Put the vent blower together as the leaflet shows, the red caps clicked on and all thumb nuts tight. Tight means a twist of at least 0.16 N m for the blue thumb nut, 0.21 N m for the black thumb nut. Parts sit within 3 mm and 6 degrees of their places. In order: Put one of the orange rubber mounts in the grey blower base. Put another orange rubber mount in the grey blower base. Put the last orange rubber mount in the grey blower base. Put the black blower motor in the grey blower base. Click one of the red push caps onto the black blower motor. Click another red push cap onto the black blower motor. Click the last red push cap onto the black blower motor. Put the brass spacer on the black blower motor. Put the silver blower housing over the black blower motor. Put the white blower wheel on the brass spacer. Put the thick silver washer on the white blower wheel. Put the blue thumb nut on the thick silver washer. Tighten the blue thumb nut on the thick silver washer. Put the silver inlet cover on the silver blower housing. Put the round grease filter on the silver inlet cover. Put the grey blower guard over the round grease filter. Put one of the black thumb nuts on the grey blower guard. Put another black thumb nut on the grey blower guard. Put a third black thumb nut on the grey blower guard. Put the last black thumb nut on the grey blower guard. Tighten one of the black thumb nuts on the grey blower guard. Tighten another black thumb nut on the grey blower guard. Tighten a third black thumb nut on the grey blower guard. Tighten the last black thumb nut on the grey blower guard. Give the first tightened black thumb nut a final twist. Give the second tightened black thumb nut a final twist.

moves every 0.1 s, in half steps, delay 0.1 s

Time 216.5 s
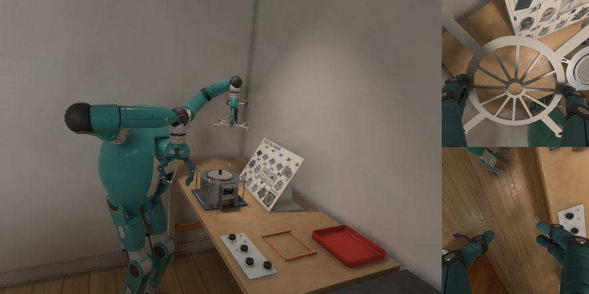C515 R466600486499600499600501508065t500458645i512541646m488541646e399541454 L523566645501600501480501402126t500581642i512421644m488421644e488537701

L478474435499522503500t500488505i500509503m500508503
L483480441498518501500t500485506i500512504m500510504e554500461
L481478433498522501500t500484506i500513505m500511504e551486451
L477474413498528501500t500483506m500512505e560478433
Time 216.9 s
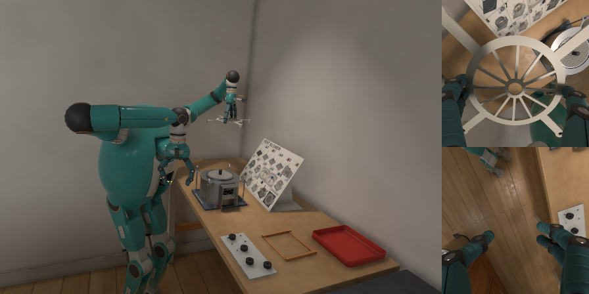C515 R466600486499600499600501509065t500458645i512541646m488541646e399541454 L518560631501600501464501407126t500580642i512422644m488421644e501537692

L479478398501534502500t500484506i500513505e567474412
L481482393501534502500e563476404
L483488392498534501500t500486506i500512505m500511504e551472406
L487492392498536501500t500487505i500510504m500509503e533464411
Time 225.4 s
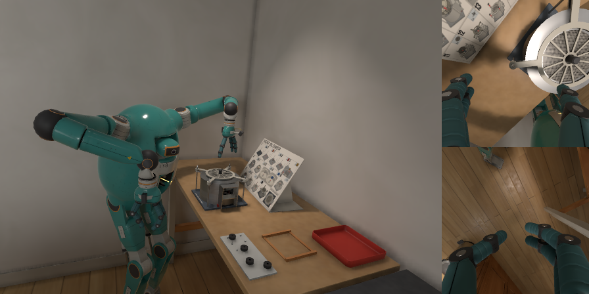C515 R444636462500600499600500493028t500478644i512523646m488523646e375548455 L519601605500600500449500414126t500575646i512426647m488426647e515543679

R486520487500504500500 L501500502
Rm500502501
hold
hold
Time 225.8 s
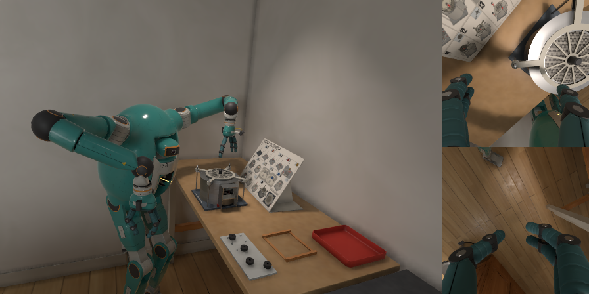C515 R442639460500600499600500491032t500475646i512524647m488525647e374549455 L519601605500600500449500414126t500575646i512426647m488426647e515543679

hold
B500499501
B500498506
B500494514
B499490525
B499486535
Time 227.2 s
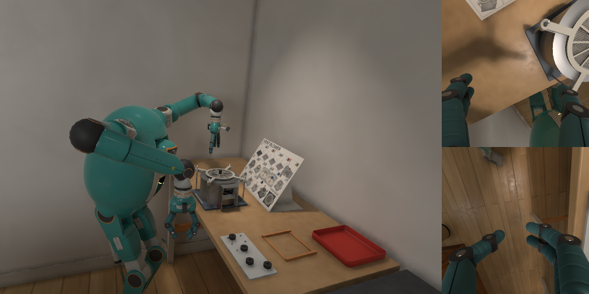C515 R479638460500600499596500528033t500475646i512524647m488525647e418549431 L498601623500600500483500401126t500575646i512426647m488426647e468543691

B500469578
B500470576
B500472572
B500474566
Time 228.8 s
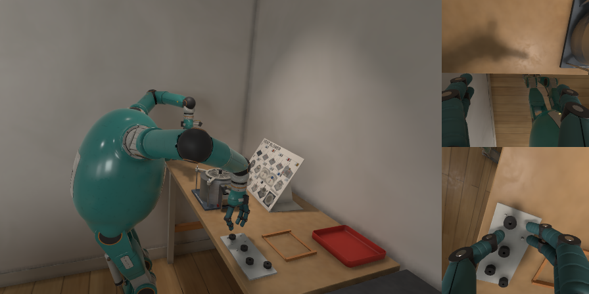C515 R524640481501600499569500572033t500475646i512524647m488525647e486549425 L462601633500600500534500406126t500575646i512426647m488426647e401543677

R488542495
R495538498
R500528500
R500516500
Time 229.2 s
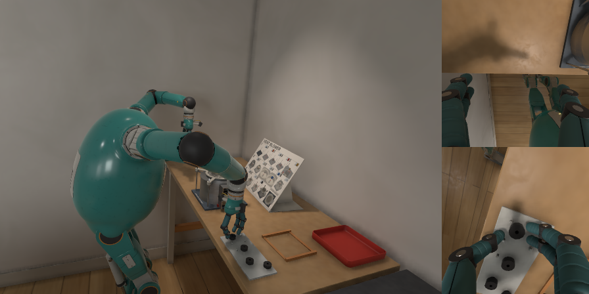C515 R522648480500600499568501573033t500475646i512524647m488525647e488551426 L462601633500600500534500406126t500575646i512426647m488426647e401543677

hold
hold
Rt500505500i500496500m500496500
Ri500495500m500495500
Rt500505500i500495500m500495500
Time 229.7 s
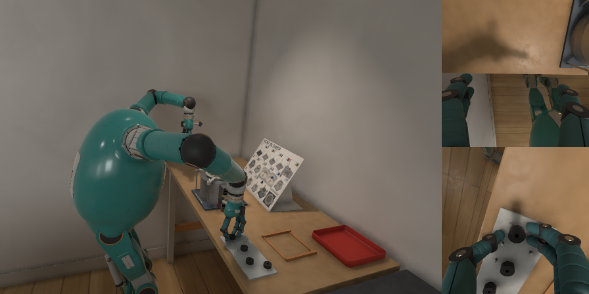C515 R522650480500600499568501573029t500477646i512523647m488523647e488552426 L462601633500600500534500406126t500575646i512426647m488426647e401543677

Rt500505500i500495500m500495500
Rt500505500i500495500m500495500
Rt500501500i500495500m500499500
Rt500504498i500497499m500497499
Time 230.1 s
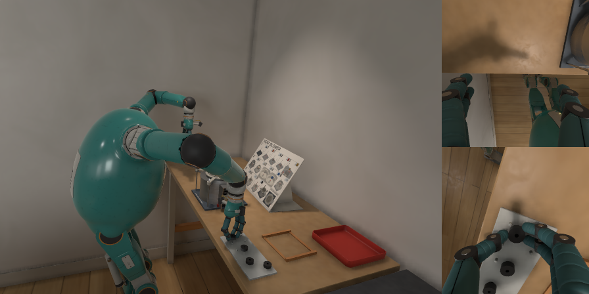C515 R522650480500600499568501573021t500481646i512518647m488519647e488552426 L462601633500600500534500406126t500575646i512426647m488426647e401543677

Rt500510496i500494497m500492497
Rt500516494i500490496m500488496
Rt500516494i500489496m500488496
Ri500489496m500488496
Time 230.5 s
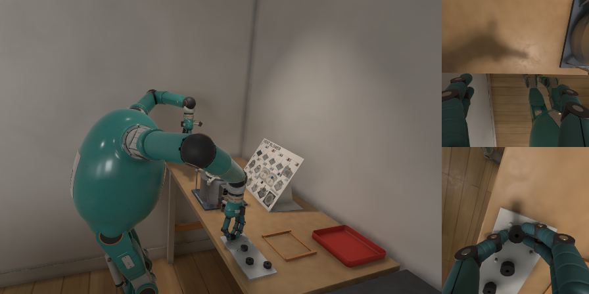C515 R522650480500600499568501573018t500483645i512517646m488518647e488552426 L462601633500600500534500406126t500575646i512426647m488426647e401543677

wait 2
R499478503
R500454509
R501436529500508500500
R502430553500516500500
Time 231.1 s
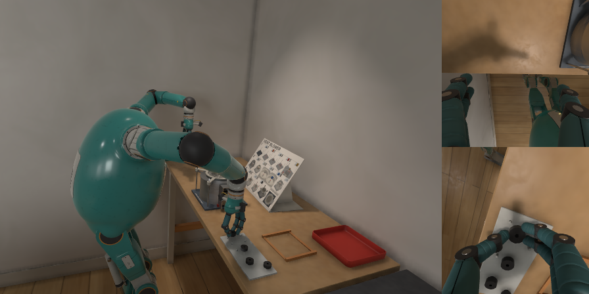C515 R522645481500600499568501573018t500483645i512517646m488518647e487550426 L462601633500600500534500406126t500575646i512426647m488426647e401543677

R505428579500520500500
R505430597500522500500
R505436605500522500500e564498564
R504442608500522500500
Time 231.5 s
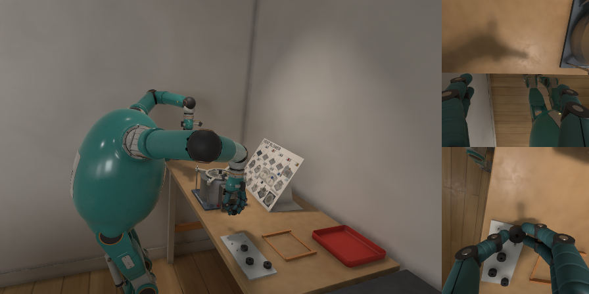C515 R523627500501600499580500561018t500483645i512517646m488518647e498550435 L462601633500600500534500406126t500575646i512426647m488426647e401543677

R505448610500522500500
R503454611501522502500
R503454615501522502500
R501458616500522500500
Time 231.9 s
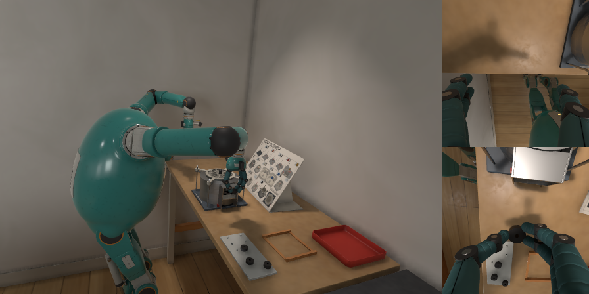C515 R524616524500600499589501546018t500483645i512517646m488518647e511549455 L462601633500600500534501406126t500575646i512426647m488426647e401543677

R500460617500524500500e540486608
R499464615502524499500e529482613
R498468618502522499500
R498470618502522499500
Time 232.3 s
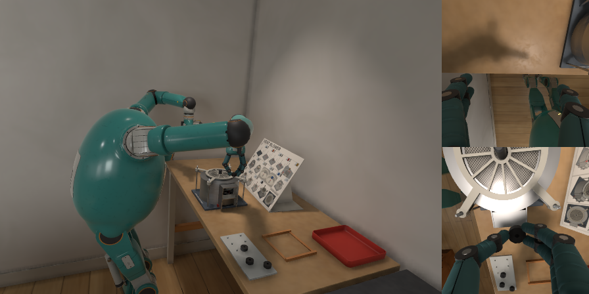C515 R524608550500600498595500530018t500483645i512517646m488518647e518547480 L462601633500600500534500406126t500575646i512426647m488426647e401543677

R497476621500524500500
R497480621500524500500
R496488619502524499500
R495498613502524499500e475498612
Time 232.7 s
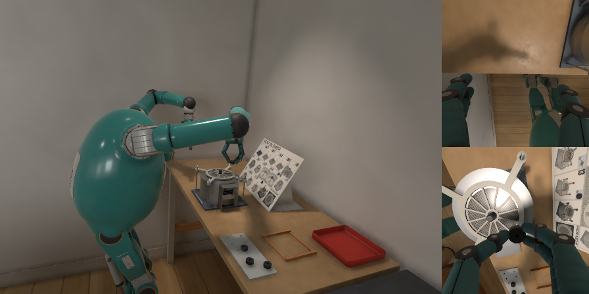C515 R524603574500600498599500514018t500483645i512517646m488518647e518546500 L462601633500600501534501406126t500575646i512426647m488426647e401543677

R495514595501524497500
R497528573501520497500
R500536543502512499500
R500534518
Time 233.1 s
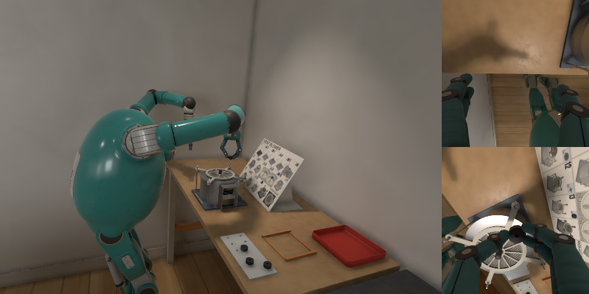C515 R523605595500600498600500497018t500483645i512517646m488518647e512548522 L461601633500600500534500406126t500575646i512426647m488426647e401543677

R500520504
hold
hold
hold
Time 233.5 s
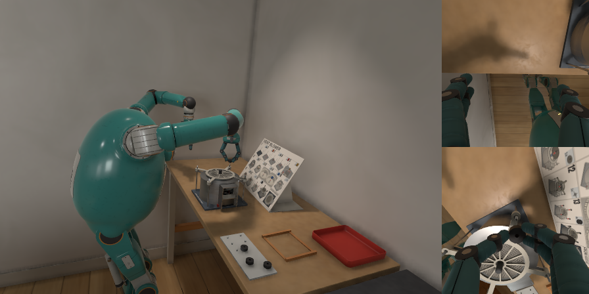C515 R523610597501600498600499495018t500483645i512517646m488518647e512550524 L462601633500600500534500406126t500575646i512426647m488426647e401543677

R503504510
R501510520
R499514521
R501514515
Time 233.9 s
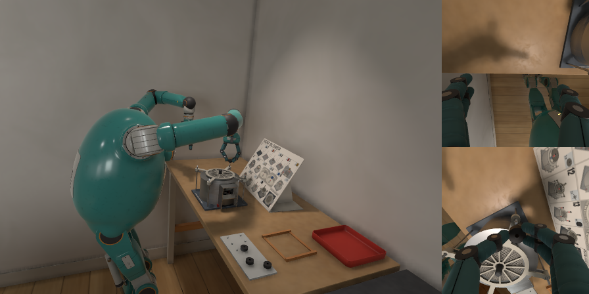C515 R523611599501600498600499495018t500483645i512517646m488518647e511551526 L462601633500600500534500406126t500575646i512426647m488426647e401543677

R501514506
R501514502
R500516500
R500518500
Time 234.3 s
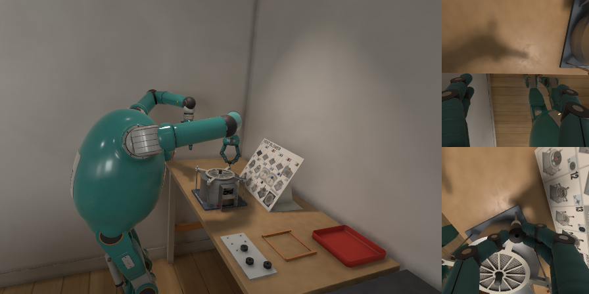C515 R523614601501600498600499495018t500483645i512517646m488518647e510553528 L462601633500600500534500406126t500575646i512426647m488426647e401543677

R500512500
R500504500
hold
hold
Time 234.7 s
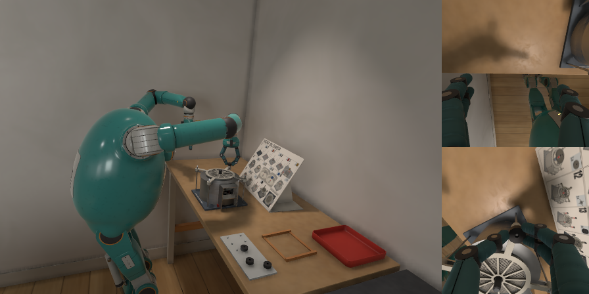C515 R523616601501600498600499495020t500481646i512518647m488519647e510554528 L462601633500600500534500406126t500575646i512426647m488426647e401543677

Rt500507497i500494498m500494498
Rt500500501i500499500m500499500
Rt500499500i500501500m500501500
Rt500498500i500503500m500503500
Rt500497499i500504500m500504500
Rt500494500i500506500m500506500
Rm500504500
Ri500502500m500502500
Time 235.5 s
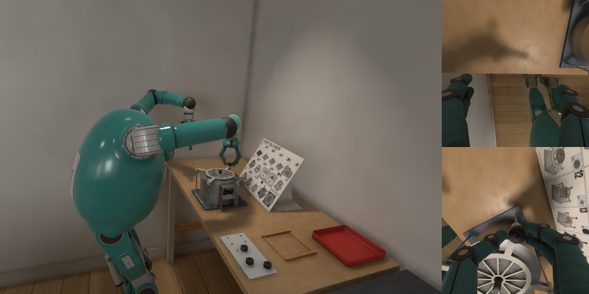C515 R523617601501600498600499495030t500477646i512523647m488524647e510555528 L462601633500600500534500406126t500575646i512426647m488426647e401543677

hold
hold
R500488500
R500468500
R500456491
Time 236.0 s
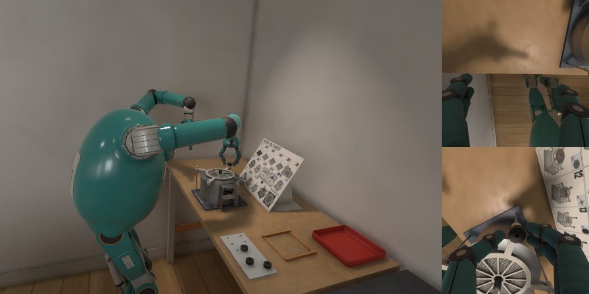C515 R523616601501600498600499495033t500475646i512524647m488525647e510554528 L462601633500600500534500406126t500575646i512426647m488426647e401543677

R501456475500502500500e507468474
R503464449500506500500e518468448
R506476420500508500500e529476417
R508492397500508500500e533488398
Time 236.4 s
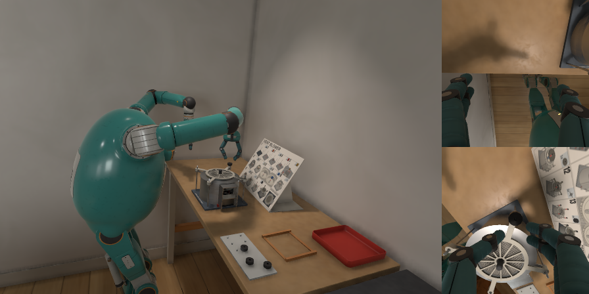C515 R523606593501600499600499492033t500475646i512524647m488525647e514547517 L461601633500600500534500406126t500575646i512426647m488426647e401543677

R509502387500508500500e527494387
R508508384499508503500e518496383
R507518382499508503500
R508520381498508501500
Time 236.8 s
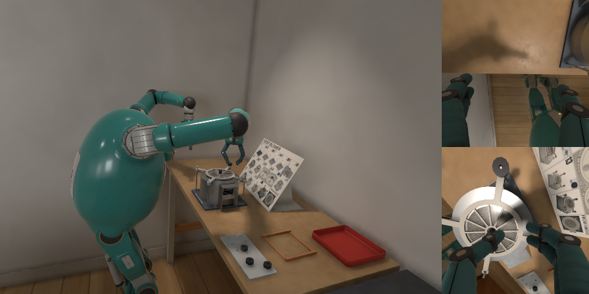C515 R525607568501600499599499486033t500475646i512524647m488525647e519546491 L462601633500600500534500406126t500575646i512426647m488426647e401543677

R509522383498508501500
R508524385498508501500
R508526385500508500500e474502392
R508528385500508500500e466500394
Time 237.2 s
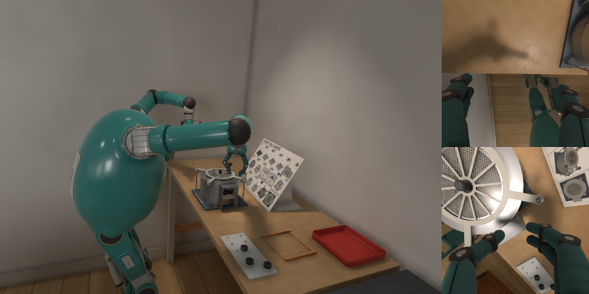C515 R527612543501600499598499480033t500475646i512524647m488525647e515547466 L462601633500600500534500406126t500575646i512426647m488426647e401543677

R508530385498508501500e459502399
R507534386498508501500e453506405
R509532387500508500500e446500413
R509534387500506500500
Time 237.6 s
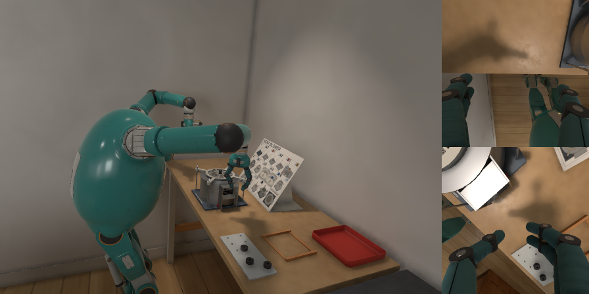C515 R528619517501600499597499474033t500475646i512524647m488525647e505548445 L462601633500600500534500406126t500575646i512426647m488426647e401543677

R508536388500506500500
R508538388498508501500
R509540390498508501500
R510542393500508500500
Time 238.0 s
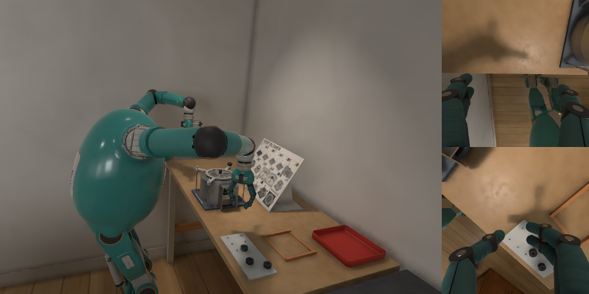C515 R530626495500600499595499470033t500475646i512524647m488525647e494548433 L462601633500600500534500406126t500575646i512426647m488426647e401543677

R509544396500508500500
R509542408499508498500
R506538425499508498500
R504536446
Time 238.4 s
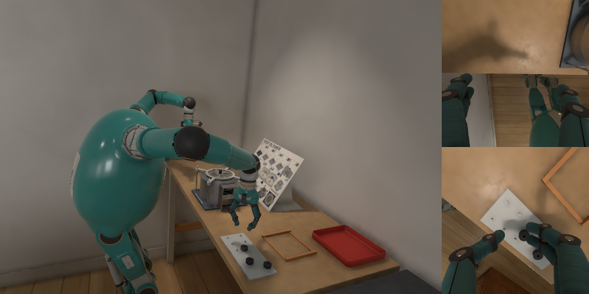C515 R531635473500600499593499464033t500475646i512524647m488525647e483547424 L462601633500600500534500406126t500575646i512426647m488426647e401543677

R502532470500502500500
R502524486
hold
hold
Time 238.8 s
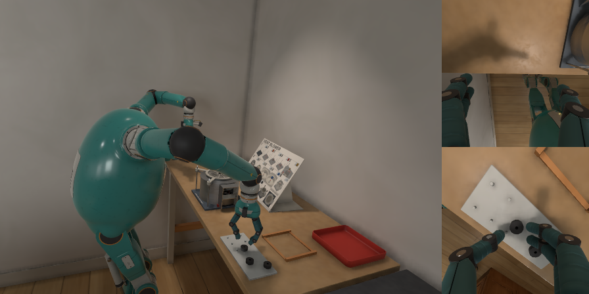C515 R532642464500600499592500462033t500475646i512524647m488525647e481547423 L462601633500600500534500406126t500575646i512426647m488426647e401543677

hold
hold
R500516500500506500500
R499532498500512500500
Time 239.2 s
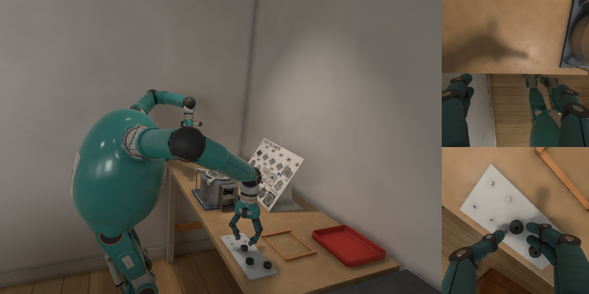C515 R532643464500600499592499460033t500475646i512524647m488525647e482548423 L461601633500600500534500406126t500575646i512426647m488426647e401543677

R499536498
R499530498
R500518500
hold
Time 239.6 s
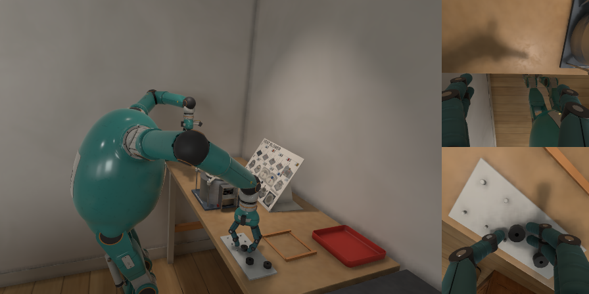C515 R532650464500600499590499457033t500475646i512524647m488525647e484550424 L462601633500600500534500406126t500575646i512426647m488426647e401543677

hold
Rt500505500i500496500m500495500
Rt500506500i500495500m500494500
Rt500506500i500495500m500494500
Rt500506500i500495500m500494500
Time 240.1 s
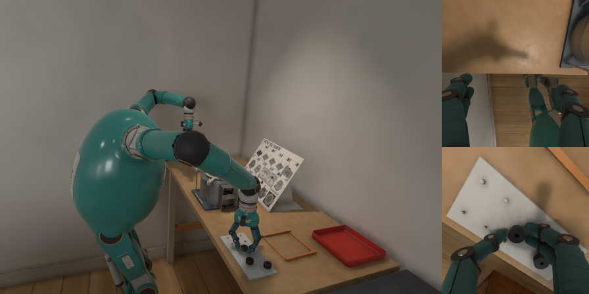C515 R532650464500600499590499457024t500479646i512521647m488521647e484550424 L462601633500600500534500406126t500575646i512426647m488426647e401543677

Rt500506500i500495500m500494500
Rt500502499i500499500m500498499
Rt500507497i500496498m500494497
Rt500513495i500492497m500490496
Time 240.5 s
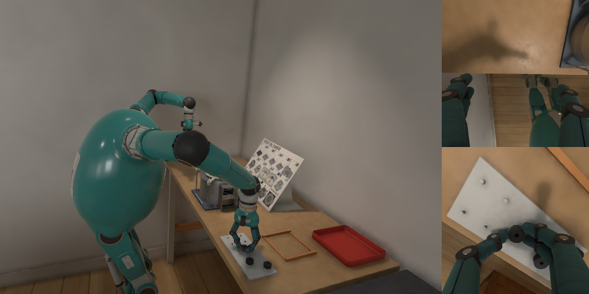C515 R532650464500600499590499457020t500481646i512519647m488519647e484550424 L462601633500600500534500406126t500575646i512426647m488426647e401543677

Rt500516493i500488496m500487496
Ri500489496
Ri500488496m500487496
hold
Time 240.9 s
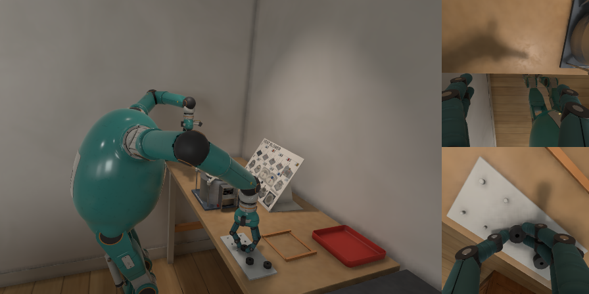C515 R532650464500600499590499457018t500483645i512518646m488518647e484550424 L462601633500600500534500406126t500575646i512426647m488426647e401543677

hold
R499482503 L494496514500488500500
R498464510500496500500 L486492534500476500500
R499456532500482500500 L477488555500464500500
R499454559500470500500 L471486571500456500500
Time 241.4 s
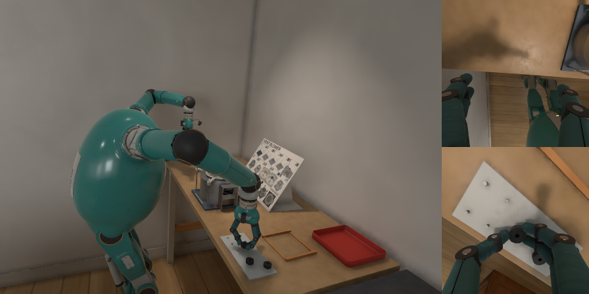C515 R532646465500600499591499458018t500483645i512518646m488518647e483549423 L460600636500600500542500409126t500575646i512426647m488426647e397543677

R495450586500460500500 L469486579500450500500
R492446603500454500500e542500530 L468490582502450499500
R487448610498452501500e553498542 L470498574502454499500
R483450612498452501500 L477506559500462500500
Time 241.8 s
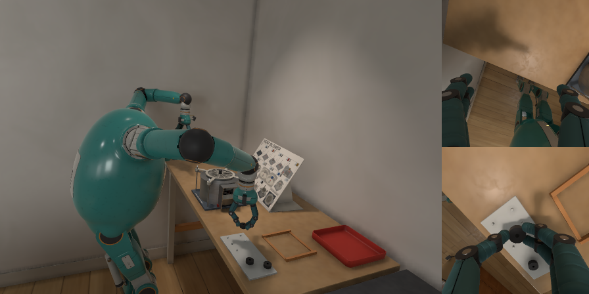C515 R531633485501600499599499490018t500483645i512518646m488518647e491548430 L452597655501600501575500434126t500575646i512426647m488426647e379541675

R480456609499454503500 L484518535500476500500
R478450610502456499500 L492518515502488499500
R471456609500456500500 L497514504502494499500
R466458610501454502500
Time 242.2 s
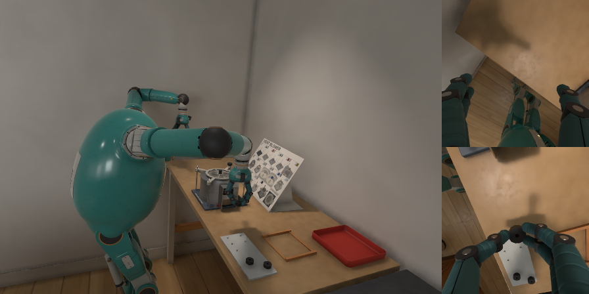C515 R527624507501600499598499521018t500483645i512518646m488518647e501549439 L449600662500600501584500446126t500575646i512426647m488426647e375541674

R464458609501454502500e549490587 L500502500
R459460609500454500500e545486592
R452462608500454500500e539488597
R448466605500454500500e533490600
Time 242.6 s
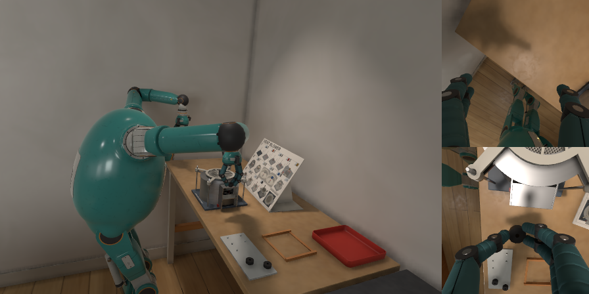C515 R519615531501600499584500554018t500483645i512518646m488518647e512547458 L449601662501600501585500447126t500575646i512426647m488426647e375541674

R446466604503454501500e524488603
R440470603501454502500e517490608
R435470601500452500500e509488610
R431480598500450500500e501492612
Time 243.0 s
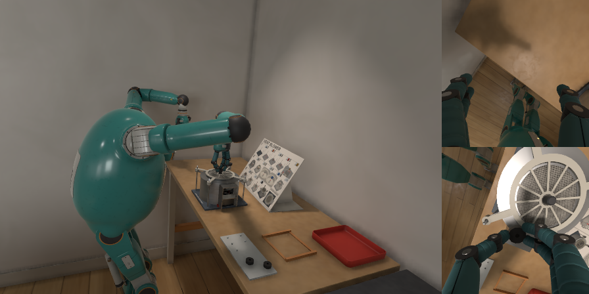C515 R507607555500600499561500580018t500483645i512518646m488518647e518545481 L449601662501600501585500447126t500575646i512426647m488426647e375541674

R430484595502450499500
R429492589502452499500
R436508573501456502500 L500500500
R451520557501462502500
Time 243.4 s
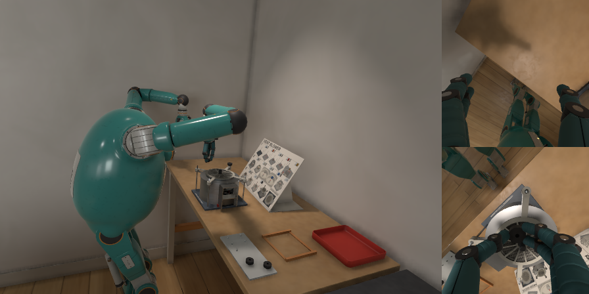C515 R492604576501600499527500596018t500483645i512518646m488518647e516544506 L449601662501600501585500447126t500575646i512426647m488426647e375541674

R470530533502476499500
R487532514502490499500
R496520502
R500506500
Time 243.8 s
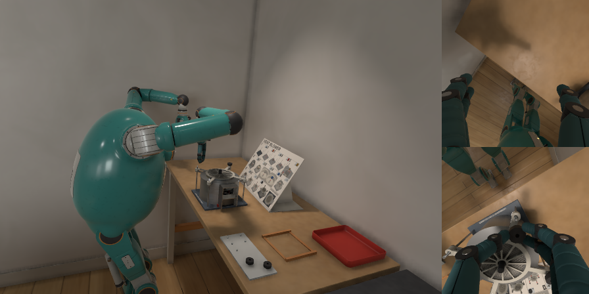C515 R484610584501600500508500600018t500483645i512518646m488518647e515547516 L449601662501600501585500447126t500575646i512426647m488426647e375541674

hold
Rt500514495m500486495
hold
R491504500
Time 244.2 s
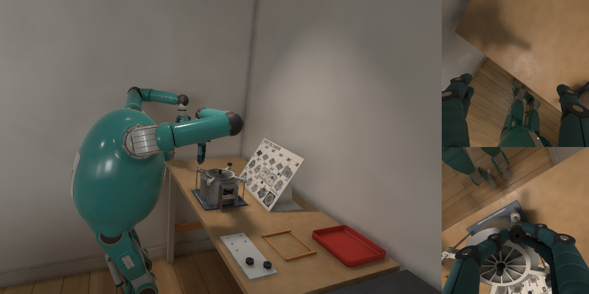C515 R484610584500600500508500600018t500483645i512518646m488518647e515548516 L449601662501600501585500447126t500575646i512426647m488426647e375541674

R484510499
R484514499
R491514500
R496514500
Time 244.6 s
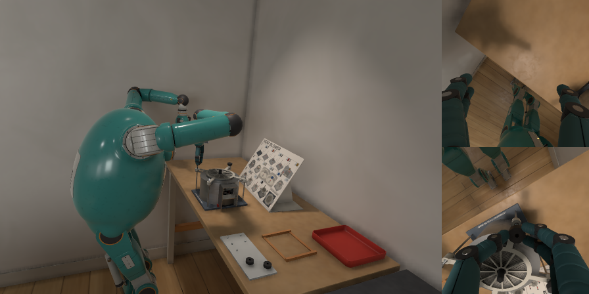C515 R481613584500600500508500600018t500483646i512518646m488518647e514549517 L449601662501600501585500447126t500575646i512426647m488426647e375541674

R498512501
R500516500
R500520500
R500512500
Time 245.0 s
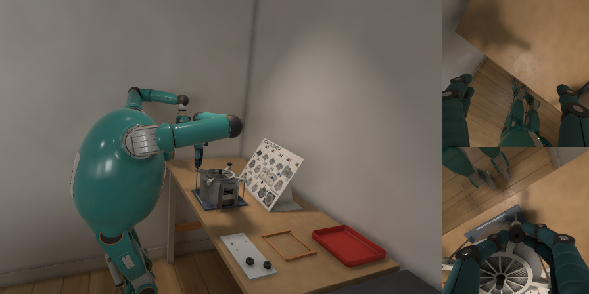C515 R481616584500600500508500600018t500483646i512517646m488518647e515551518 L449601662501600501585500447126t500575646i512426647m488426647e375541674

R502504499e500494500
hold
hold
Rt500511496i500492497m500490497
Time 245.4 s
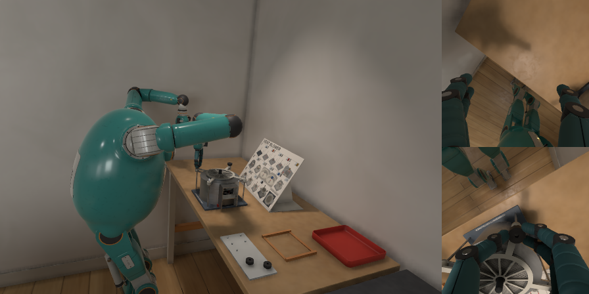C515 R481617584500600500508500600019t500482646i512518646m488519647e515550518 L449601662501600501585500447126t500575646i512426647m488426647e375541674

Rt500504499i500497499m500497499
Rt500499500i500501500m500501500
Rt500498500i500502500m500502500
Rt500497500i500503500m500503500
Rt500496500i500504500m500504500
Rt500494500i500506500m500505500
Ri500504500m500503500
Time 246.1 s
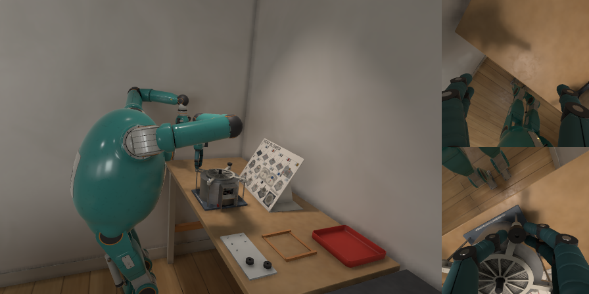C515 R481617584500600500508500600027t500478646i512522646m488522647e515551518 L449601662501600501585500447126t500575646i512426647m488426647e375541674

Ri500501500
hold
R500496500
R500480500
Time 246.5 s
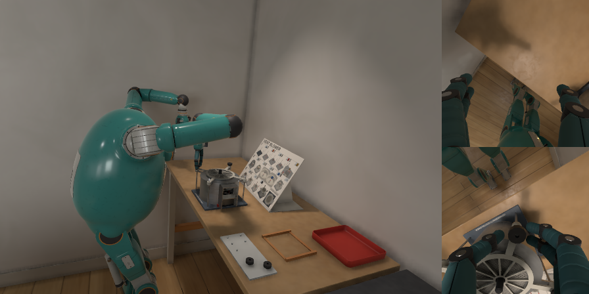C515 R481617584500600500508500600033t500474646i512524646m488524647e515550518 L449601662501600501585500447126t500575646i512426647m488426647e375541674

R503462496
R513456486500506500500
R527458473500512500500
R547470451500522500500
